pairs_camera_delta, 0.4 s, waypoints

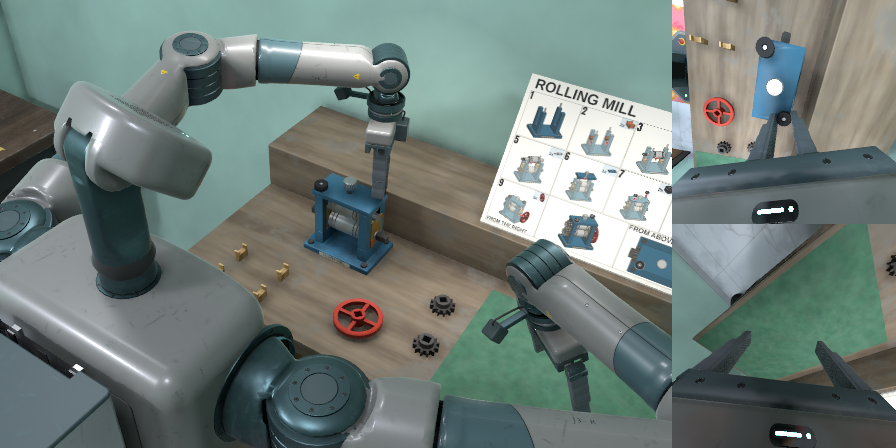R 353 238 1115, 32 67 67, -25 -62 74, 120. L 87 -73 1410, -2 78 63, 23 -61 76, 26. Base. Camera 1008, 1 -77 -64

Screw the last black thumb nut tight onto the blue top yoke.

R: position x=+0 y=+0 z=+1 rotation rx=-0.1 ry=+0.0 rz=+0.0 | L: position x=+0 y=-1 z=+1 rotation rx=+0.0 ry=+12.7 rz=+10.0 grip=-26 | base forward=+0 left=+0 turn_left=+0.0
